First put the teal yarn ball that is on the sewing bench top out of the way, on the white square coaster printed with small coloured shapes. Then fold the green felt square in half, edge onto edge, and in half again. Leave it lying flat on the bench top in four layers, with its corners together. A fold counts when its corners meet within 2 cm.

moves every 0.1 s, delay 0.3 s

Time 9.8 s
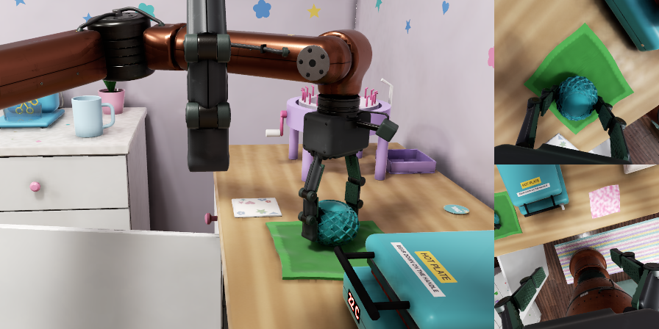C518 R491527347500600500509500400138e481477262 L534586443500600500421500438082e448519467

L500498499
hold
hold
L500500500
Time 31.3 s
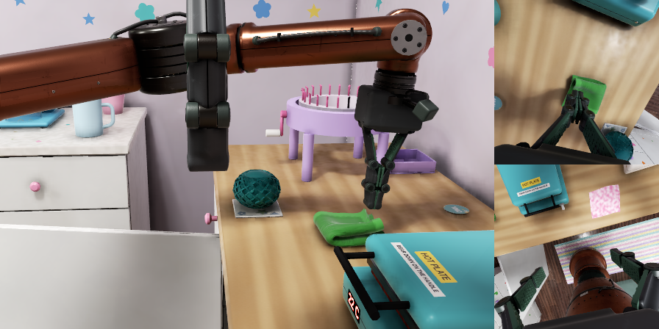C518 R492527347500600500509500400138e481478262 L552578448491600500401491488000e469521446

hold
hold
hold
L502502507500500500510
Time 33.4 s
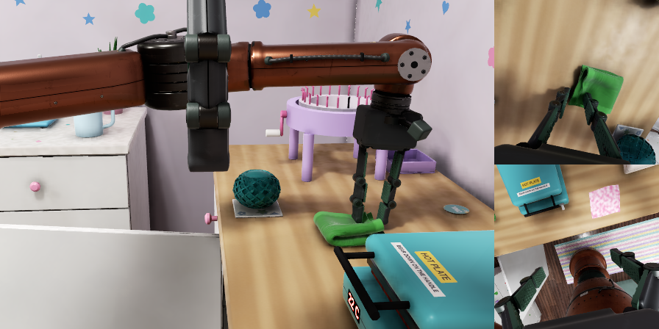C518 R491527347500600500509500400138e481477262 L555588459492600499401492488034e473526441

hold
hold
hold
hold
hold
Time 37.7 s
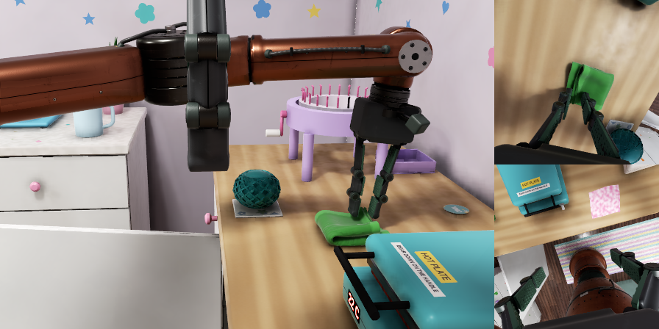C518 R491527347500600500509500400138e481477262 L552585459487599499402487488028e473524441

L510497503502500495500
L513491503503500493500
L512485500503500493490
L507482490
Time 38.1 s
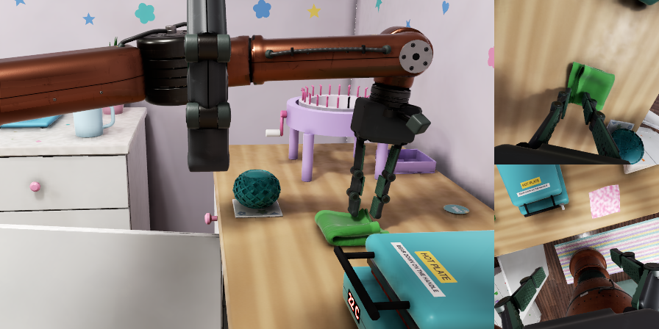C518 R492527347500600500509500400138e481477262 L553585459488599499401488488029e473524440

L501484481500500499481
L495490473498500502500
L492496469497501504487
L491500470497501504500
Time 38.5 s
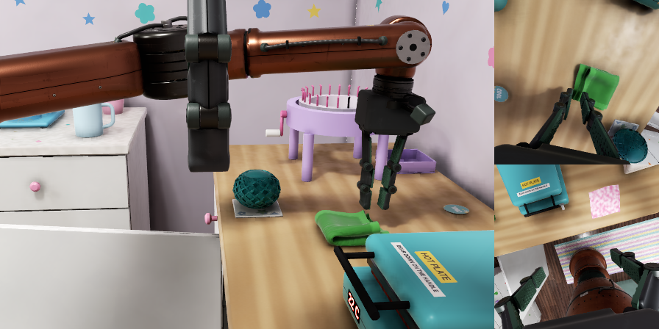C518 R491527347500600500509500400138e481477262 L556580457495600502401495488013e471522443

L491501476
L494501485498500502500
Le498496501
hold
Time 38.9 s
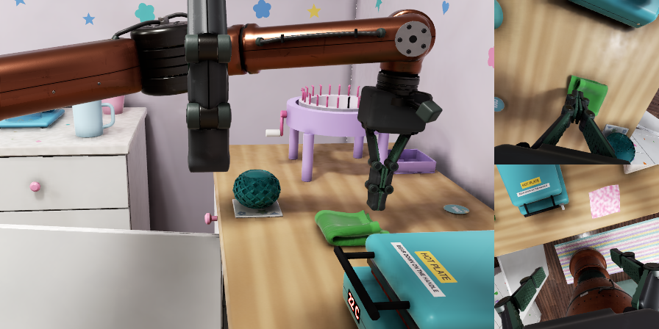C518 R492527347500600500509500400138e481477262 L554579449492600500401492489000e470521443

hold
hold
hold
L500501508500500500511
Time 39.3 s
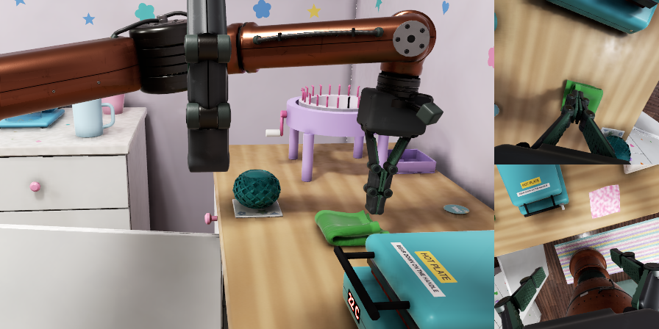C518 R492527347500600500509500400138e481477262 L553579446490600499401490489000e470521444

L501501517500500500525
L501502526
L501503530501500499529
L501507527
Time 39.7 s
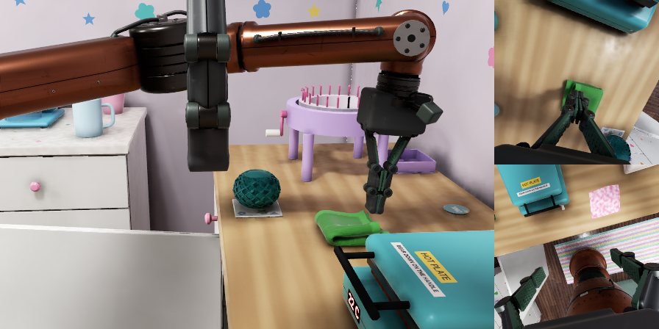C518 R491527347500600500509500400138e481477262 L553579448490600498401490489002e470521444

L502511521
L501516512
L501519506500500500500
L500520502
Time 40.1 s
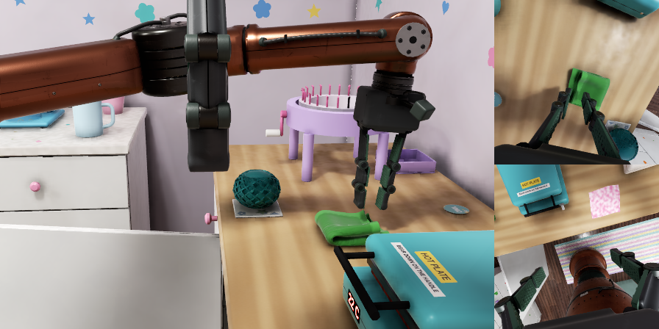C518 R491527347500600500509500400138e481477262 L554580457491600499401491489031e471522442

L500518500
L500513500
hold
hold
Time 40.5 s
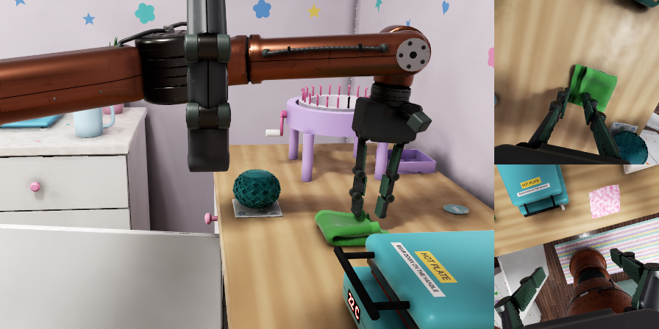C518 R491527347500600500509500400138e481477262 L554586458491600499401491489031e472525442

hold
L499501500500500500469
hold
hold
hold
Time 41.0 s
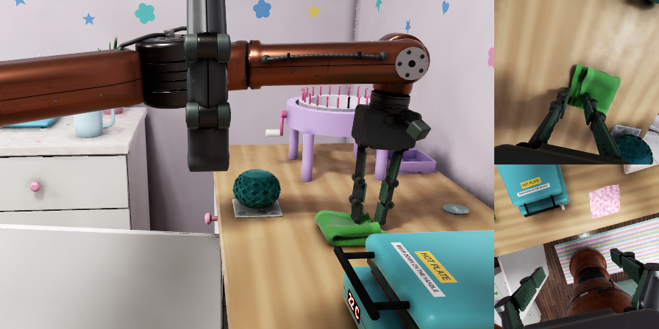C518 R491527347500600500509500400138e481477262 L554588458491600499401491489031e472526442

hold
hold
hold
hold
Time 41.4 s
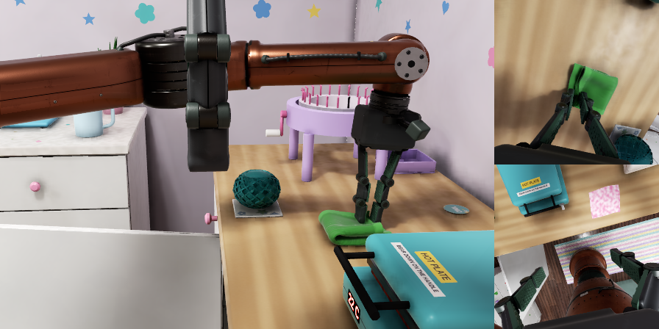C518 R491527347500600500509500400138e481477262 L554588458491600499401491489008e472526442

hold
hold
L498493499
L495484499500500499500
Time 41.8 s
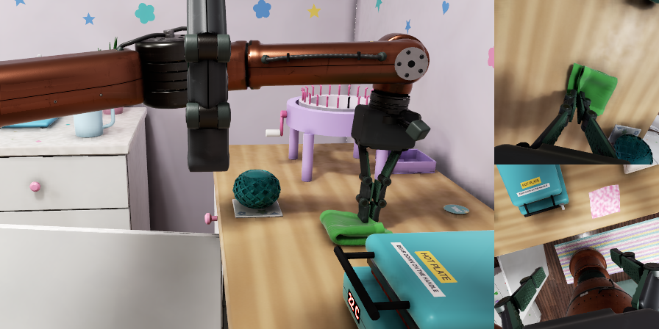C518 R491527347500600500509500400138e481477262 L554588458491600499401491489004e472526442

L489476498500500498500
L483473498500500497500e472481533
L475474497500500496500
L469478496500500496500
L464484495500500496500
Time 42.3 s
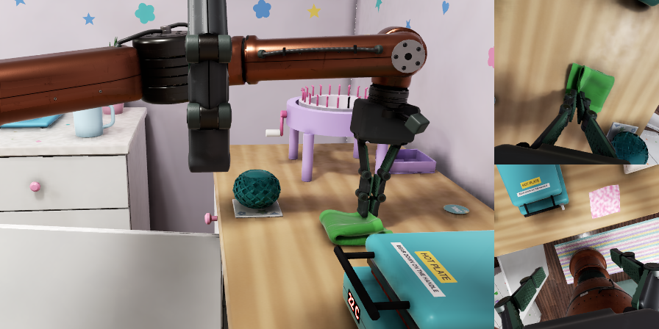C518 R492527347500600500509500400138e481477262 L552583458492600499401492488004e467523448

L461491495500500496500
L465497496
L471500497499500498500
L482500498499500499500
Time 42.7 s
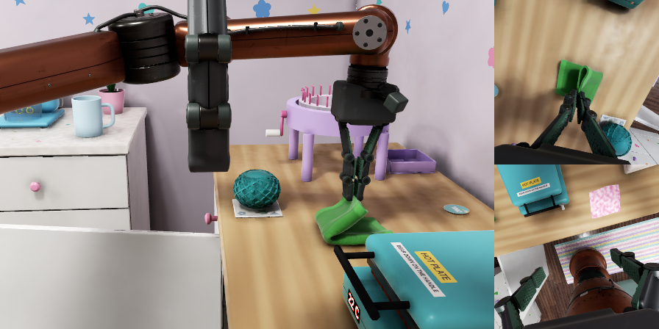C518 R492527347500600500509500400138e481478262 L545577457497600500401497489004e457519459

hold
L496501499
hold
hold
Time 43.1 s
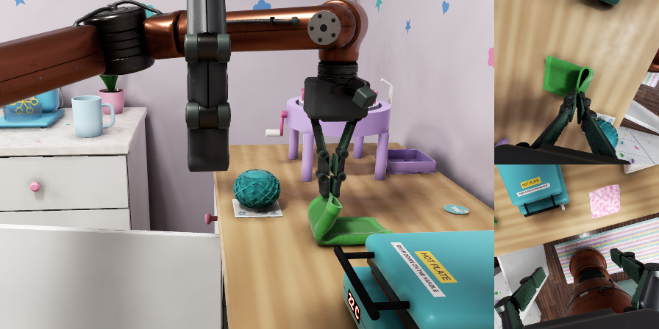C518 R491527347500600500509500400138e481478262 L534575456500600500401500488004e445517468

hold
L509502501500500502500
L519504503500500504500
L531508504500500506500
L537511505500500507500
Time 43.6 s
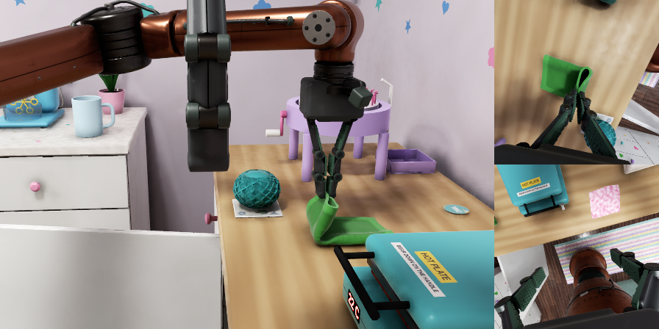C518 R491527347500600500509500400138e481478262 L534576456500600500401500488004e445517468

L535512505
L532512504501500503500
L528513504503500500500
L525515503503500498500
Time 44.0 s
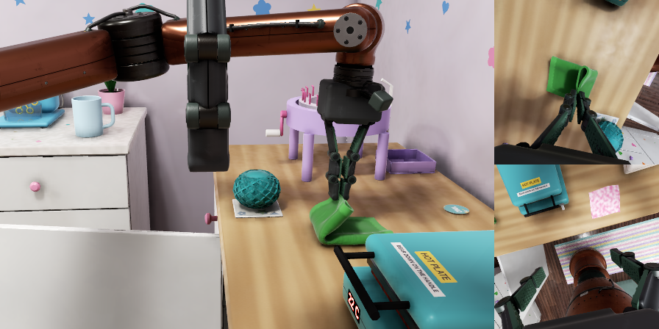C518 R492527347500600500509500400138e481478262 L543578458493600498401492488004e460520456

L523515503503500497500
L520514503503500497500
L514509502502500497500
L507505501502500498524
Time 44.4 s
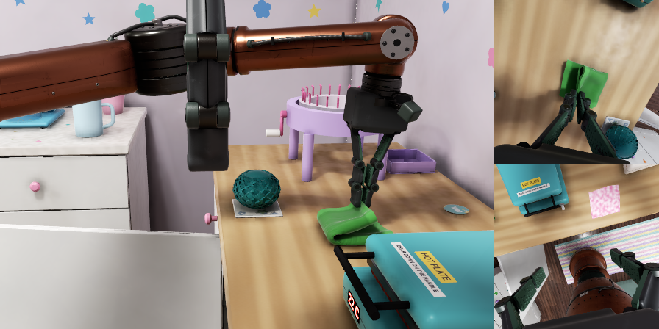C518 R491527347500600500509500400138e481478262 L552582459492600500401492488004e469523446

hold
L500501501
L500501500500500500500
hold
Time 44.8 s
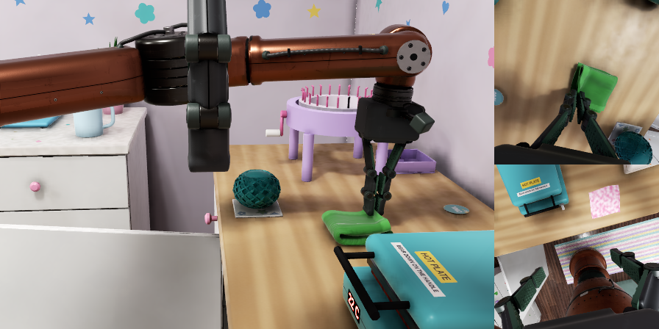C518 R492527347500600500509500400138e481478262 L556585459494600502401494488010e472525442

hold
L500500500
L505499502501500498500
L511497504502500495500e501495498
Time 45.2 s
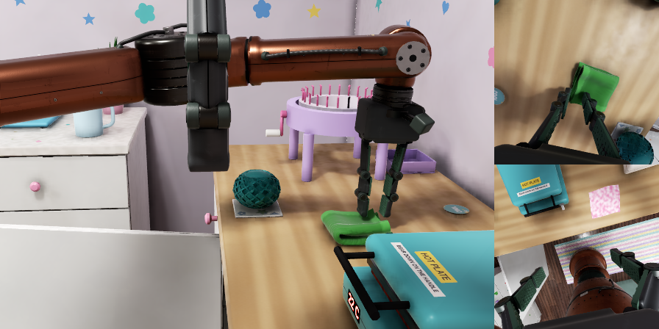C518 R492527347500600500509500400138e481478262 L556585459494600502401495488029e472525442

L514491503502500494500
L513484500502500495490
L505482490500500498500
L498485480499500502480
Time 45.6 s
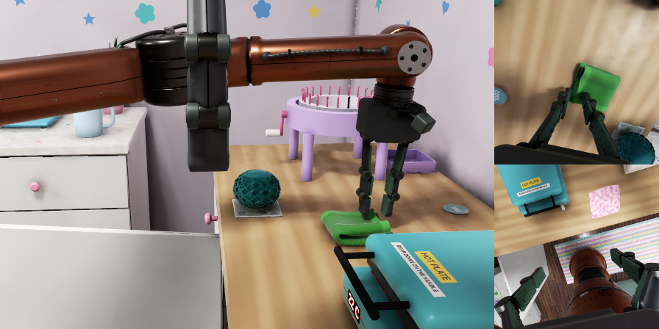C518 R492527347500600500509500400138e481477262 L558584460497600503401497488029e472524441

L490491471497500505500
L486495468496500507484
L486499470496500507500
L488501476497500506500
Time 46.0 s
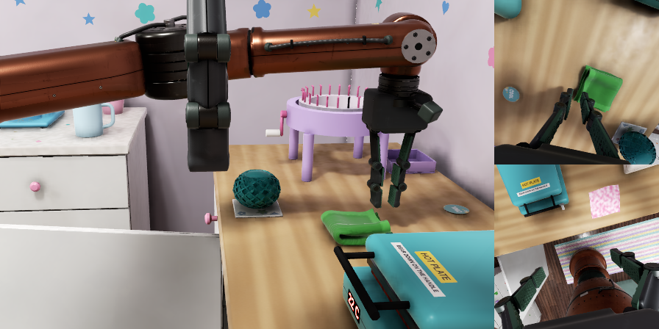C518 R492527347500600500509500400138e481477262 L560580458499600504401500488016e473522440

L492501484498500504500
hold
L498500497499500501500
hold
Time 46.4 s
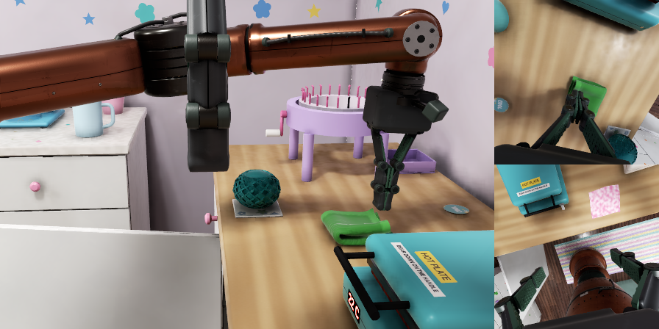C518 R491527347500600500509500400138e481477262 L556578449492600500401492488000e472521440

hold
hold
L500508500
L500515500
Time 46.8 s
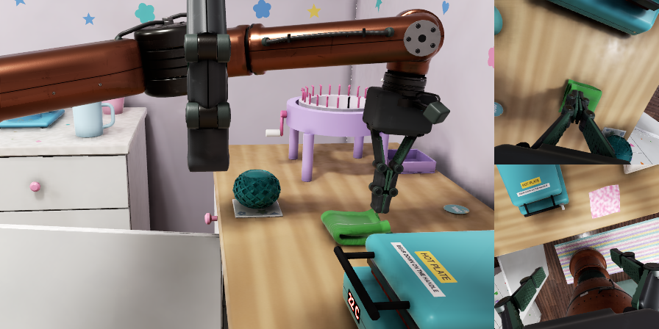C518 R491527347500600500509500400138e481477262 L555578447490600499401490488000e473521440

L499523500
L500525500
L499524500e499508504
L500521500
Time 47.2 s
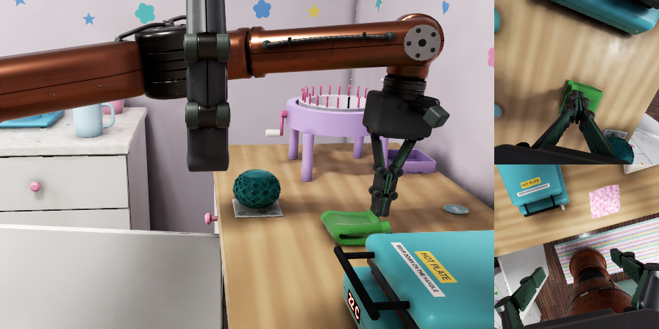C518 R491527347500600500509500400138e481477262 L555582447490600499401490488000e473523440

L499515499
L499507500
L499494500
L500484501
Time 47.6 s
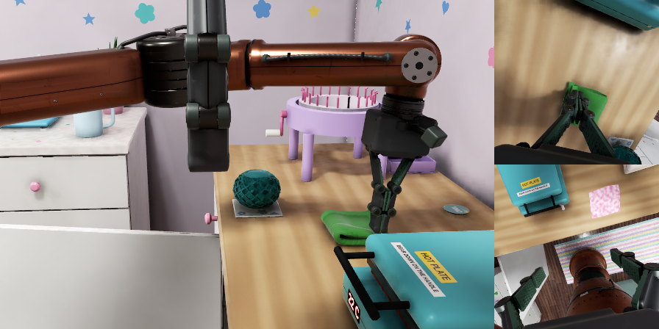C518 R491527347500600500509500400138e481477262 L555588447490600499401490488000e472525441

L502476508500500499500
L503475517501500497500
L505481529501500495500
L507491537502500493500
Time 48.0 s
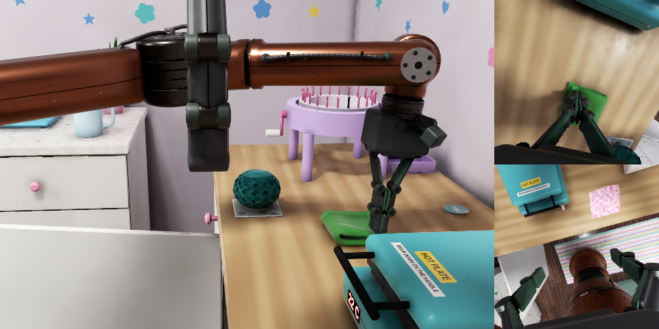C518 R492527347500600500509500400138e481477262 L555586447490600499401490488000e472525442

L508500540502500493500
L507507536502500493500
L505515525
L503521515
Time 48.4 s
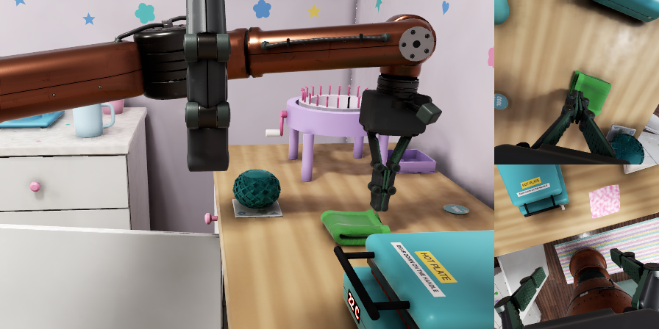C518 R491527347500600500509500400138e481477262 L557580455495600500401495488000e472522441

L502524506
L501523501
L500516500e498504503
hold
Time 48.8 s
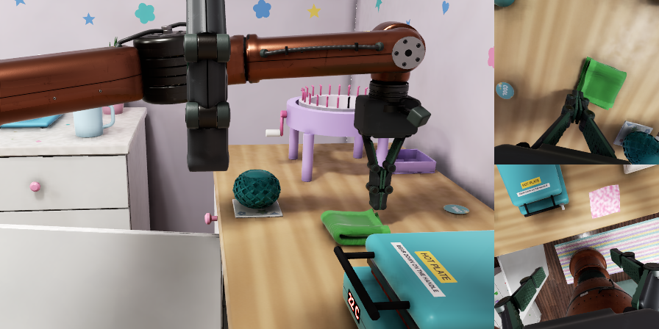C518 R491527347500600500509500400138e481477262 L559586464500600501401500488000e471526443

hold
L500502499
hold
hold
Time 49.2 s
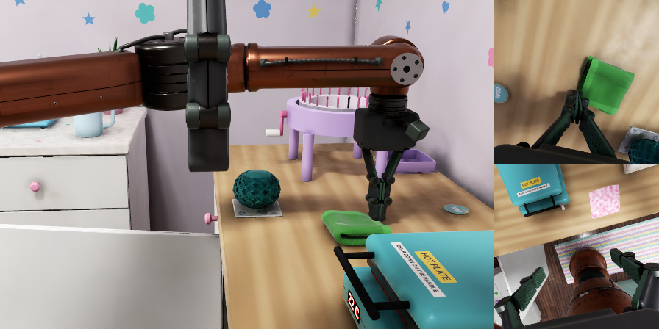C518 R491527347500600500509500400138e481477262 L559589464501600501401501488000e471527444

hold
L499493500
L499483500500500500510
L497472500
L495465500500500500522
L492466500
L491469500499500500523
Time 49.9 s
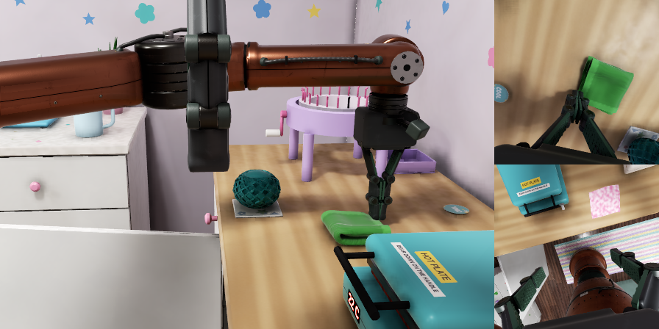C518 R492527347500600500509500400138e481478262 L559588464500600501401501488000e471526444

L490473500
L490475499499500500519
L489476499
L489476498500500500523
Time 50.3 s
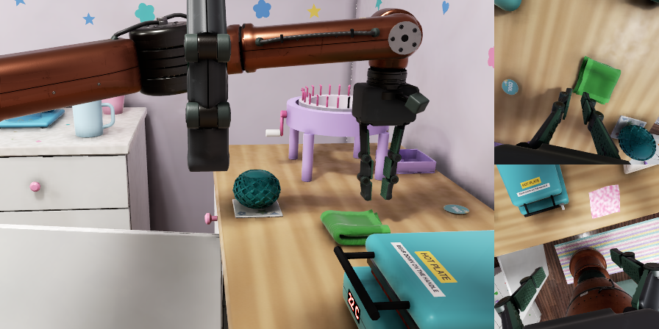C518 R491527347500600500509500400138e481477262 L557576464501600501401501488033e468520446

L489476499e492485508
L489477499499500501516
L490478500
L491481499
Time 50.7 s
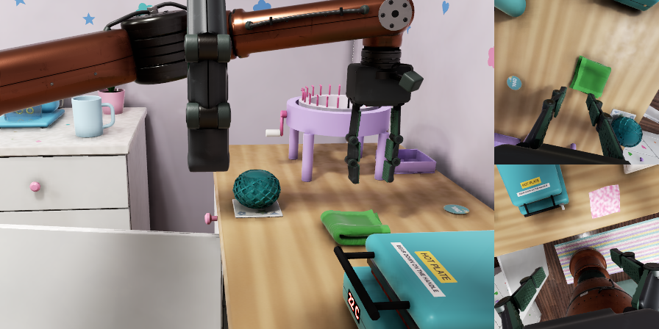C518 R491527347500600500509500400138e481477262 L554569463501600501401501488058e465517450

L493488499
hold
L498498500
hold
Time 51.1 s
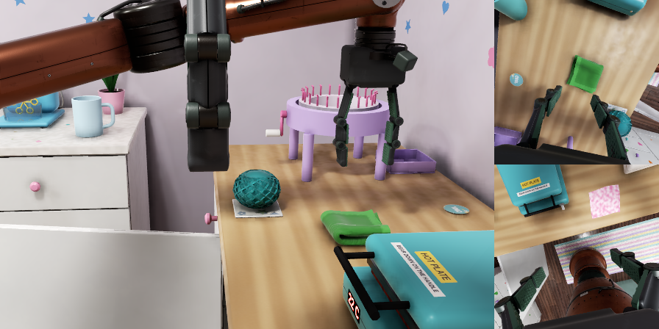C518 R491527347500600500509500400138e481477262 L551562463500600500401500488070e463513451

hold
hold
hold
hold
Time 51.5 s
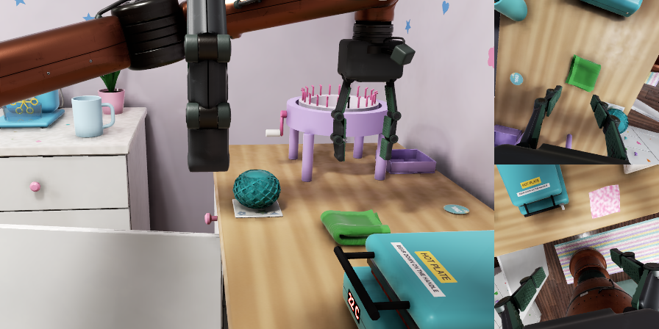C518 R491527347500600500509500400138e481477262 L550561463500600500401500488070e463513451

hold
hold
hold
hold
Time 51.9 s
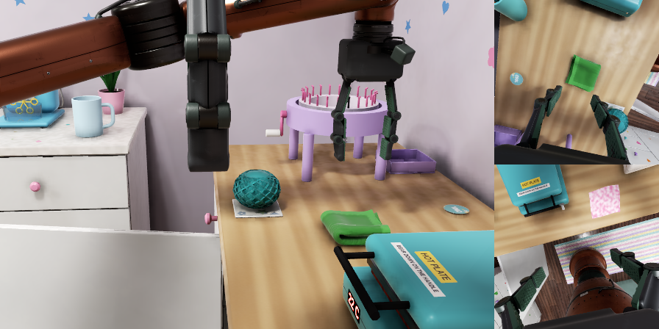C518 R491527347500600500509500400138e481477262 L550561463500600500401500488070e463513451

hold
hold
hold
hold
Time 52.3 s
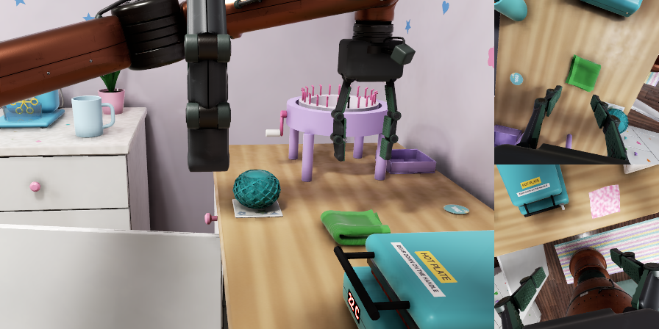C518 R491527347500600500509500400138e481477262 L550561463500600500401500488070e463513451

done
